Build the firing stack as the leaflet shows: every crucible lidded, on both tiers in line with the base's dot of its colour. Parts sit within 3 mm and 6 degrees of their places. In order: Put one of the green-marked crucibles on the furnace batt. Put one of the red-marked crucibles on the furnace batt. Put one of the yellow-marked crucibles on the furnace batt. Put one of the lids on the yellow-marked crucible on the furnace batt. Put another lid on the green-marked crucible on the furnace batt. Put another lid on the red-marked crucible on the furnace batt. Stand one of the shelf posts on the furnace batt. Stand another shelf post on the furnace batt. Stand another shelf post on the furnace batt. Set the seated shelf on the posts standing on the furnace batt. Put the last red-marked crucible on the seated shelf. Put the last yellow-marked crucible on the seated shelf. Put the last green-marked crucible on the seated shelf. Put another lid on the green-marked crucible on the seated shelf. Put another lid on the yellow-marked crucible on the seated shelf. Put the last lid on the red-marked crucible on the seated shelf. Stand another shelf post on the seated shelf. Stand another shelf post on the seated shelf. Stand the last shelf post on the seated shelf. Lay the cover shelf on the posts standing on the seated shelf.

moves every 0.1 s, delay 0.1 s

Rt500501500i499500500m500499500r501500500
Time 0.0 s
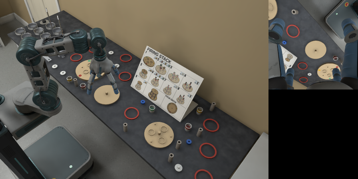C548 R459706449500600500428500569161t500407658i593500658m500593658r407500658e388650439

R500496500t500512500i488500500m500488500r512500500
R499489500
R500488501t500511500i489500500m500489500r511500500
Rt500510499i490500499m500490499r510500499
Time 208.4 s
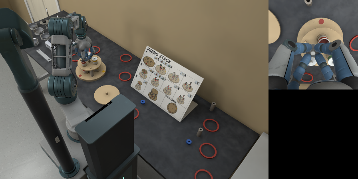C548 R418742540500600499500501600019t500482657i517500657m500520657r479500657e414646476

R487510508
R496507503
R500503501
hold
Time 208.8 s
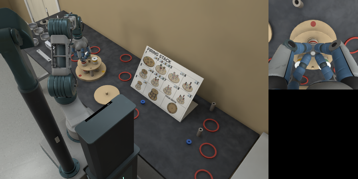C548 R411746545500600500500500600019t500482657i517500657m500520657r479500657e411649480

hold
hold
hold
R500503501
R500506501
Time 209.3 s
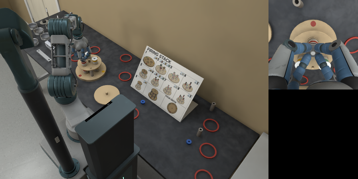C548 R411746545500600500500500600019t500482657i517500657m500520657r479500657e411649480

R500508501
R500508501
hold
hold
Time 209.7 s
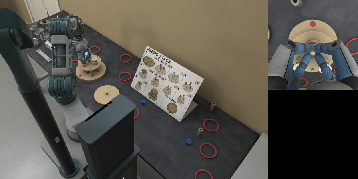C548 R411749545500600500500500600019t500482657i517500657m500520657r480500657e411651481

hold
Rm500484492r516500492
Rt500505497i491500495m500490495r510500495
Rt500494499i505500498m500503498r497500498
Rt500487500i514500500m500512500r489500500
Rt500485501i516500501m500514500r487500501
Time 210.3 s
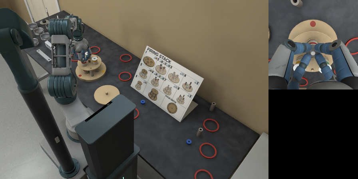C548 R411749545500600500500500600020t500481656i517500657m500520657r479500657e411651481

Rt500490501m500512501
Ri506500501m500505501r495500501
hold
R500499500
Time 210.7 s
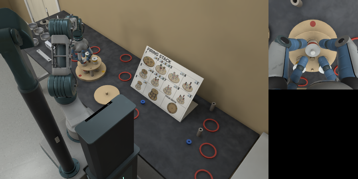C548 R411749545500600500500500600046t500467657i533500657m500533657r467500658e411651481

R500492500
R501483500
R504477497
R509476492
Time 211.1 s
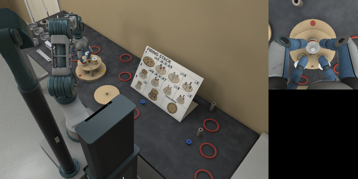C548 R411746545500600500500500600046t500467657i533500658m500533658r467500658e411649480

R521483483
R534491475
R542498470
R546502468
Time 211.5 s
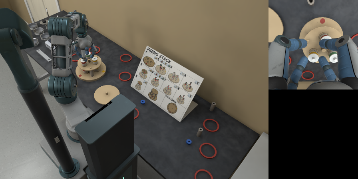C548 R422738537500600500500500600046t500467657i533500658m500533658r467500658e415644473

R546504467
R546505467
R547505467
R548505467
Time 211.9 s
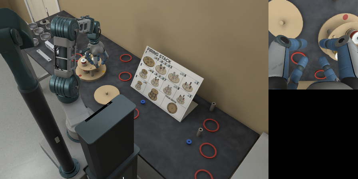C548 R441740523500600501499499600046t500467657i533500658m500533658r467500658e422639465

R548505467
R547505468
R546506468
R546506468
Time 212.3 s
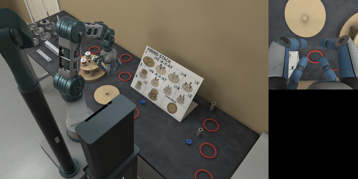C548 R462742510500600501499499600046t500467657i533500658m500533658r467500658e430637459

R546504467
R547502467e517501494
R547503466e520502495
R547504467
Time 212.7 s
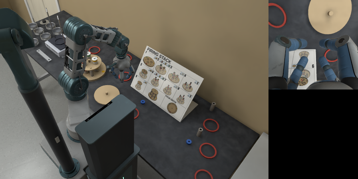C548 R482744495500600500499500600046t500467657i533500658m500533658r467500658e438636456

R547503468
R546502469
R543502469
R544502470500500499500
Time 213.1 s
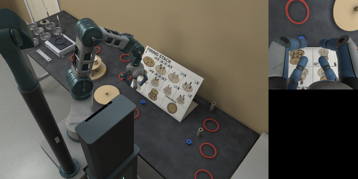C548 R499745484499600500499500600046t500467657i533500658m500533658r467500658e449637454

R545504470
R546507470
R547507468
R547506467
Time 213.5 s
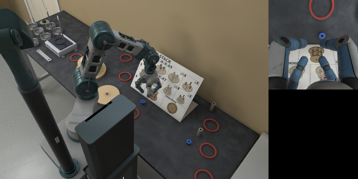C548 R518747471500600500499500600046t500467657i533500658m500533658r467500658e463639452

R547506466
R547507466
R546506465
R544505464
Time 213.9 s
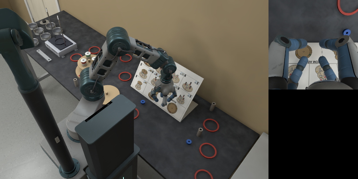C548 R541750455500600500499500600046t500467657i533500658m500533658r467500658e480643447

R543503464
R544503465
R545503466
R545505467
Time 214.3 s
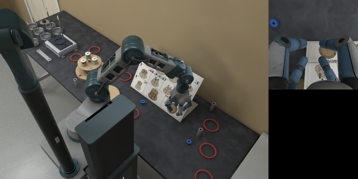C548 R560752439500600500499500600046t500467657i533500658m500533658r467500658e496649439

R545505468
R545505469
R545507469
R542510472
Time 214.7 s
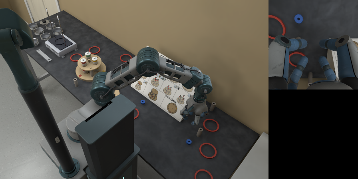C548 R579754426499600500499500600046t500467657i533500658m500533658r467500658e512657431

R529514480
R515516489
R505511497
hold
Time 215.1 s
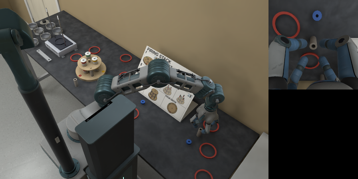C548 R590760418500600500499500600046t500467657i533500658m500533658r467500658e523667424

hold
R500499500
R500501500
R500507501
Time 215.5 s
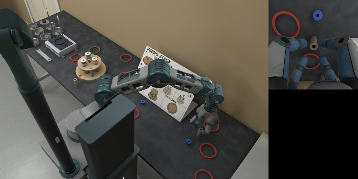C548 R590760418500600500499500600046t500467657i533500658m500533658r467500658e523667424

R499514501
R499521502
R499525502
R499522501
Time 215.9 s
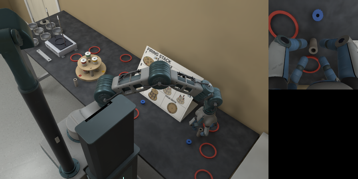C548 R590767419500600500499500600046t500467657i533500658m500533658r467500658e524670424

R499515500
R499507499
hold
hold
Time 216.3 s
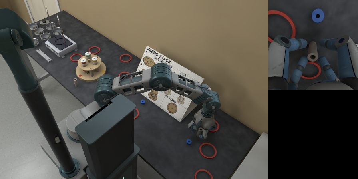C548 R589773419500600500499500600046t500467657i533500658m500533658r467500658e526673424

hold
Rt500505500i495500500m500494500r505500500
hold
Ri495500500m500494500r505500500
Rt500505500i495500500m500494500r506500500
Rt500505500i495500500m500494500r505500500
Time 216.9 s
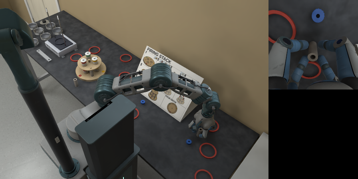C548 R589772419500600500499500600036t500472657i528500658m500527658r472500658e526673424

Ri495500500m500494500r505500500
Rt500505500i495500500m500494500r506500500
Rt500505500i495500500m500494500r505500500
Rt500505500i495500500m500494500r506500500
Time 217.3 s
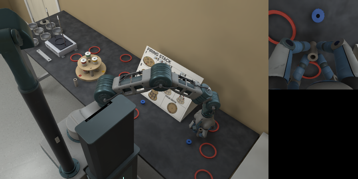C548 R589772419500600500499500600023t500478657i522500658m500520658r478500658e526673424

Rt500505500i495500500m500496500r506500500
Rt500499500i495500500m500499499r501500499
Rt500502499i497500499m500494498r504500498
Rt500505497i493500496m500489495r509500495
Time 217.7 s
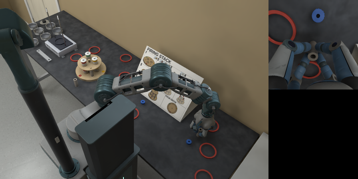C548 R589772419500600500499500600021t500480658i519500658m500519659r480500659e526673424

Rt500509496i490500494m500486493r513500494
R500496500t500507497i492500496m500489495r511500495
R499488500
R496478503
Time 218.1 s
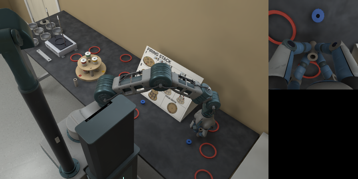C548 R589771419500600500499500600018t500480657i518500657m500517658r481500658e526673424

R491468508
R482464516
R472467525500501500500
R465475531500502501500t500508497i491500495m500488494r512500495
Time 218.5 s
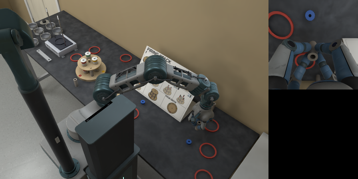C548 R584758424501600500500500600018t500480657i518500657m500517658r481500658e520664427

R463484535500503501500t500508496i489500494m500487493r513500494
R462491536499503501500t500509496m500486493
R460495537499504501500
R459496538500505501500
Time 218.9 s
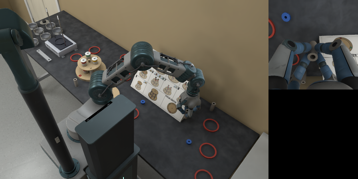C548 R568752438501600500504500600017t500481657i518500657m500517658r481500658e506654436

R460495538500506501500r514500493
R460494539500506500500
R458493539500506501500
R458493539500506501500
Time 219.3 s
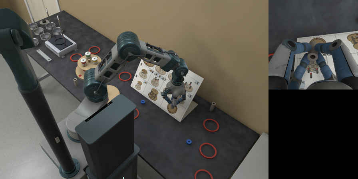C548 R551750455501600500513500599017t500481657i518500657m500517658r481500658e491648445

R459494538500506501500
R460495538500506500500
R460495537500506500500
R460495537500507501500
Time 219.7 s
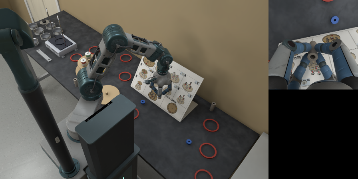C548 R535748469501600500521500598017t500481657i518500657m500517658r481500658e477643452

R460495539500507501500
R459496540500506501500
R457496538501506500500
R457496538501506500500
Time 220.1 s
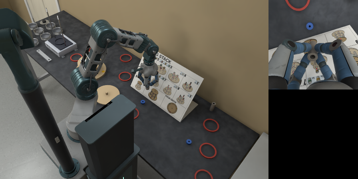C548 R516746488500600499531501595017t500481657i518500657m500517658r481500658e464641458

R458497539500506501500
R460497540500506501500
R460496539500506500500
R460496536500506500500
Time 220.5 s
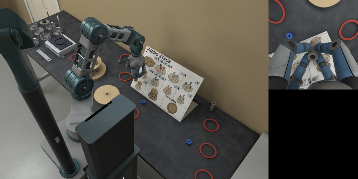C548 R498744504500600500540500592017t500481657i518500657m500517658r481500658e454641463

R460497535500506500500i490499495m499486493r514499493
R461497535501507500500
R459495537501507500500i490499495m499486493r514499493
R458495538500506501500i490499495m499486493r514499493
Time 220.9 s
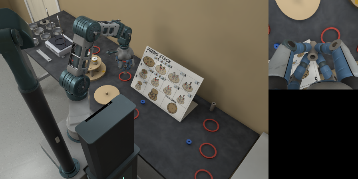C548 R481743519501600500549500587017t500481657i518500657m500517658r481500658e445642468

R459498539500506501500i490499495m499486493r514499493
R461498538501506500500i490499495m499486493r514499493
R461495537501506500500i490499495m499486493r514499493
R460493536501505500500i490499495m499486493r514499493
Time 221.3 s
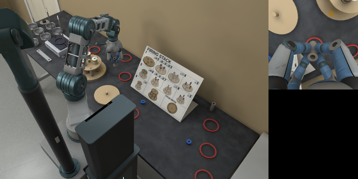C548 R466742534500600499556500583017t500481657i518500657m500517658r481500658e438645475

R460493537500504500500i490499495m499486493r514499493
R460494537500503500500i490499495m498486493r514499493
R460494538501503500500i490499495m498486493r514499493
R462496537501502501500i490499495m498486493r514499493
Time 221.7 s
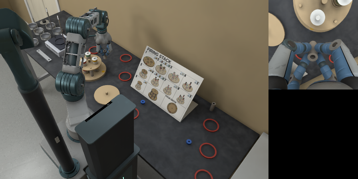C548 R446738551501600499562500579017t500481657i518500657m500517658r481500658e431650484

R464499533501501501500i490499495m498486493r514499493
R472505526i490499495m498486493r514499493
R481511516i490499495m498486493r514499493
R491512507i490499496m498486493r514499493
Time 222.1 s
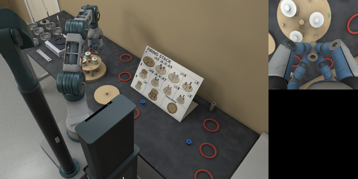C548 R432739564500600499563500578017t500481657i518500657m500517658r481500658e426659493

Ri490499496m498486493r514499493
R500501500i490499496m498486493r514499493
Ri490499495m498486493r514499493
Ri490499495m498486493r514499493
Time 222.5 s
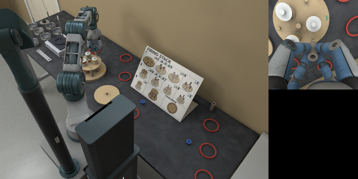C548 R431742565500600500563500578017t500481657i518500657m500517658r481500658e425661495

R500504501500501500500i490499495m498486493r514499493
R501510501i490499495m498486493r514499493
R501515501500500499500i490499495m498486493r514499493
R501517500i490499495m498486493r514499493
R499515499i490499495m498486493r514499493
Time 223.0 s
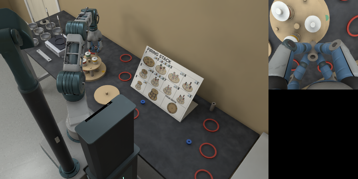C548 R432745565500600500564500577017t500481657i517500657m500517658r481500658e425663496

R500512499i491499495m498486493r514499493
R500507500i491499495m498486493r514499493
Ri491499495m498486493r514499493
Ri490499496m498487493r514499493
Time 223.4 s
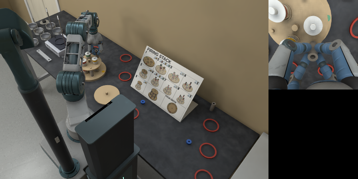C548 R431750565501600500564500577017t500481657i518500657m500517658r481500658e425664497

Ri490499496m498487493r514499493
Ri491499496m498486493r514499493
Rt500504498i495499498m499493497r507499497
Rt500499500i500500499m500500501r499500500
Rt500498500i502500500m500502500r498500500
Rt500496500i504500500m500504500r496500500
Rt500490500i511500500m500513499r490500500
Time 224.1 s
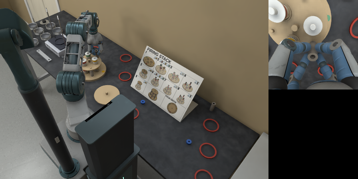C548 R431751565501600500564500577021t500479657i519500657m500519659r479500658e425664497

Rt500487500i514500500m500516499r487500500
Rt500491500i510500500m500511499r490500499
hold
Rr499500500
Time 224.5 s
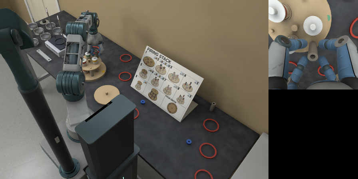C548 R431751565501600500564500577046t500467657i531500657m500532658r468500657e425664497

Ri501500500
R500495500
R500486500
R501475500
R502465500
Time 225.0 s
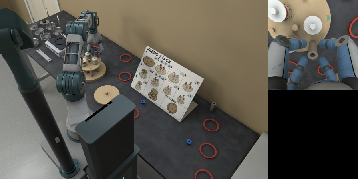C548 R431748565501600500564499577046t500467657i532500657m500533657r468500658e425663496

R506465496
R511474488
R520484477
R529488467500499499500
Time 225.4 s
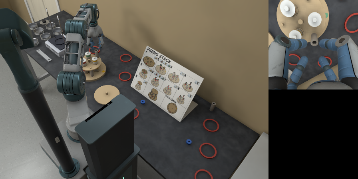C548 R434735563501600500564499577046t500467657i533500657m500533657r468500658e426658492

R535489460500498499500
R536490457500497498500e503476467
R537492457500497498500
R537494459500496497500
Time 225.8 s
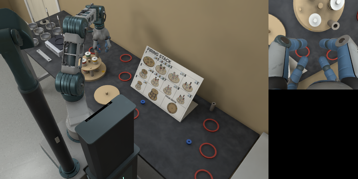C548 R446731550502600501562498578046t500467657i533500657m500533657r468500658e429647479

R539494460501495497500
R538494459501495496500
R538493459501495496500
R540493460500494496500
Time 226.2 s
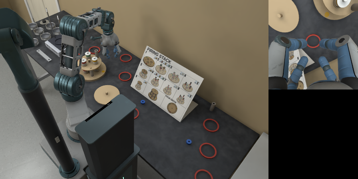C548 R464728530506600504556493583046t500467657i533500657m500533657r468500658e431639466

R541493460500494496500
R541493460501494496500
R539493460501494496500
R539492460501495496500
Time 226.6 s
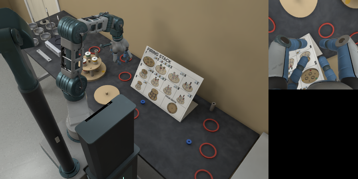C548 R481725513511599507547489587046t500467657i533500657m500533657r468500658e432635455

R538491462501495496500
R538490463501494496500
R540491464501494497500
R542494464501495497500
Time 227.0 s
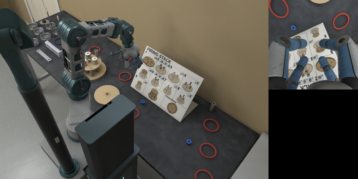C548 R498721497516598511539484591046t500467657i533500657m500533657r468500658e434633448

R544495464501495496500
R545494465501494496500
R546494466502494496500
R548496468502494496500
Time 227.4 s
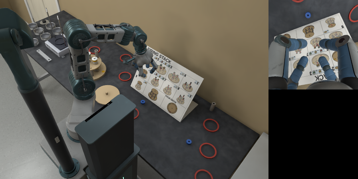C548 R516718482520597514530481593046t500467657i533500657m500533657r468500658e441633445

R550497469502494496500
R549498469502495496500
R548499469502495496500
R547499471502494496500
